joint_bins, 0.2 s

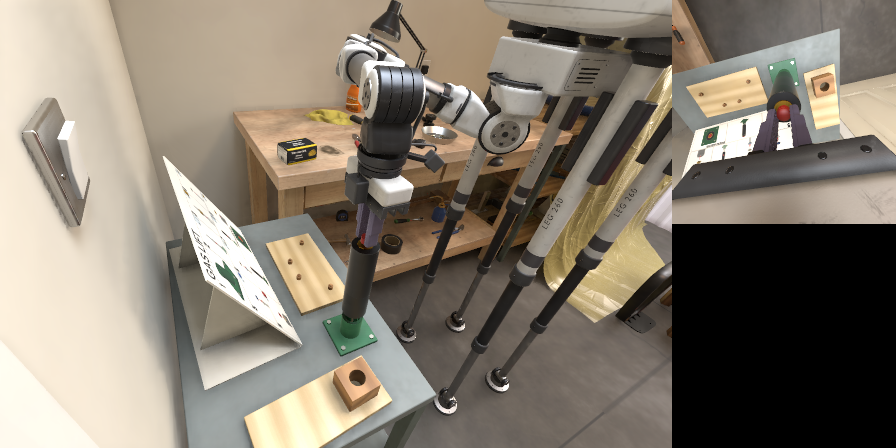R joints 30 106 -83 108 -73 92 -109, 654 206 273, 0 0 -100, -14 99 0, 18. Torso joints 632. Camera 860 576 593, -30 -75 -59, -95 31 9

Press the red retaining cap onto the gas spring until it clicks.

128 127 127 129 127 127 128 0 128
